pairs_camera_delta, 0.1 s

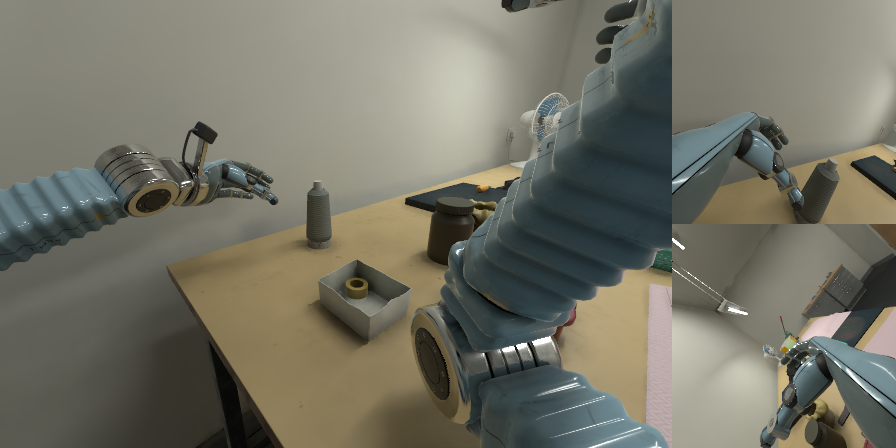R 214 -189 247, -35 -39 85, 94 -9 34, 108, tips 16 23 126, 25 155 127, 7 155 127, -11 156 122, -28 156 103. L -139 -69 566, 81 35 47, 31 42 -85, 90, tips 16 -36 127, 25 -142 127, 6 -142 127, -11 -143 122, -28 -146 106. Camera 285, 0 -93 -36

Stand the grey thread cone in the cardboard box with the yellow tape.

R: position x=+0 y=+0 z=+0 rotation rx=+0.0 ry=-0.1 rz=-0.1 | L: position x=+25 y=-5 z=+13 rotation rx=-0.3 ry=-0.5 rz=+4.1 grip=+1 thumb thumb_x=+0 thumb_y=+0 thumb_z=+0 index index_x=+0 index_y=-1 index_z=+1 middle middle_x=+0 middle_y=+0 middle_z=+0 ring ring_x=+0 ring_y=+0 ring_z=+0 little little_x=+0 little_y=+0 little_z=+0
